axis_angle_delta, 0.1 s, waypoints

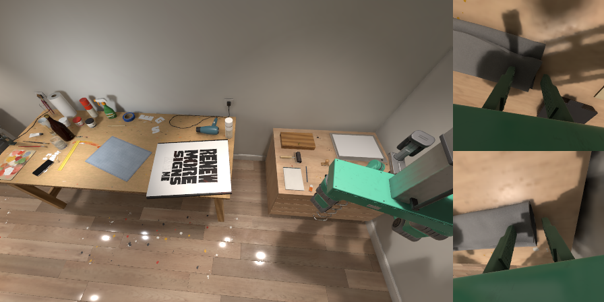R 505 -361 636, -4 11 -99, 39 -91 -12, 50. L 427 -132 637, 4 -11 -99, -33 94 -11, 50. Base. Camera -625 599 2040, 55 24 -80, 37 -93 -2

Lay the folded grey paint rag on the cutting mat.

right position: -0.1 0.0 -1.2; rotation: -0.58 -0.80 0.16 0.2; gripper: 3.4
left position: 0.0 0.0 -1.1; rotation: -0.11 -0.91 0.39 0.1; gripper: 3.3
base: 0.0 0.0 0.0
